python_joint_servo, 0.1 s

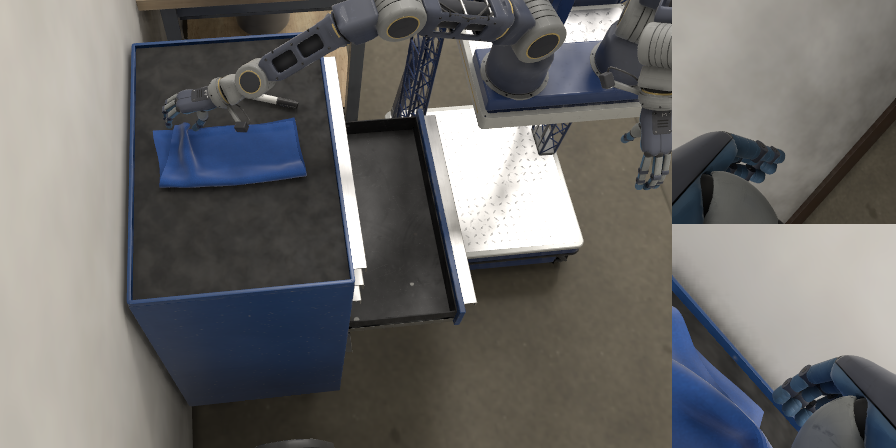R joints 79 60 -7 65 52 -7 -42, 290 -916 435, -1 -39 -92, -3 -92 39, 43, tips 13 11 104, 18 67 105, 3 67 105, -11 67 102. L joints -33 3 -1 108 -30 41 50, 617 -74 663, 0 0 -100, -100 0 0, 81, tips 13 10 103, 18 -89 104, 3 -89 105, -11 -90 102. Torso joints 605. Camera 1254 -731 1745, -46 8 -88, 12 99 3
right.servo_j([1.377, 1.055, -0.121, 1.128, 0.909, -0.114, -0.728])
right.gripper.move(0.043)
right.move_thumb(0.013, 0.011, 0.104)
right.move_index(0.018, 0.067, 0.105)
right.move_middle(0.003, 0.067, 0.105)
right.move_ring(-0.011, 0.067, 0.102)
left.servo_j([-0.571, 0.048, -0.009, 1.887, -0.515, 0.707, 0.873])
left.gripper.move(0.081)
left.move_thumb(0.013, 0.010, 0.103)
left.move_index(0.018, -0.089, 0.104)
left.move_middle(0.003, -0.089, 0.105)
left.move_ring(-0.011, -0.090, 0.102)
torso.move(0.605)

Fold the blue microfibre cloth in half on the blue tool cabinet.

right.servo_j([1.251, 1.057, -0.397, 1.089, 1.041, 0.093, -0.676])
right.move_thumb(0.013, 0.012, 0.104)
right.move_ring(-0.011, 0.068, 0.102)
